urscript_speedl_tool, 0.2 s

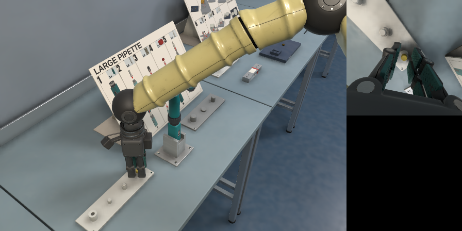R -106 714 607, 0 100 0, 0 0 100, 25. Camera 1554, 0 65 76, 100 0 0

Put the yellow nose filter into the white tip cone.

speedl(in_tool([0.000, -0.002, 0.009, 0.00, 0.00, 0.00]), a=5)
rq_move(222)
